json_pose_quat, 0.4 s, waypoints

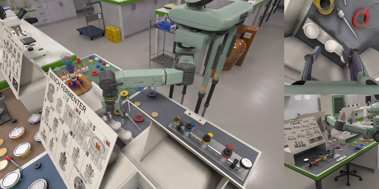R 836 7 102, -1 0 -100, -64 77 1, 66. Base. Camera 1098 486 729, -52 -54 -66, -71 70 -2
{"arm": {"position": [0.836, 0.007, 0.102], "rotation": [0.003, 0.341, -0.940, -0.004], "gripper": 0.066}, "base": [0.000, 0.000, 0.000]}

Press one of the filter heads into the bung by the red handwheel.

{"arm": {"position": [0.838, 0.006, 0.092], "rotation": [-0.001, 0.340, -0.940, -0.002]}}
